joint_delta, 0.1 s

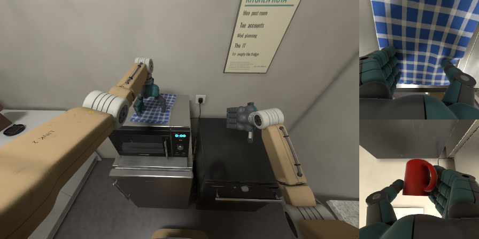R joints 18 23 107 15 -76 -77, 659 -325 306, 75 -2 -67, 3 100 0, 69, tips 0 -54 180, 43 41 183, 14 41 183, -14 41 183, -43 41 183. L joints 73 12 28 15 -99 97, 721 198 318, 0 2 -100, -1 -100 -2, 121, tips 0 75 180, 43 -72 184, 14 -72 184, -14 -72 184, -43 -72 184. Torso joints 739. Head 2 42. Camera 106 0 794, 74 3 -67, 3 -100 0

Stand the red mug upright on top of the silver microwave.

R549533492597478443485t500523496i500490498m500490498r500490498l500490498 L506515476499513483498t500499501i500500500m500500500r500500500l500500500
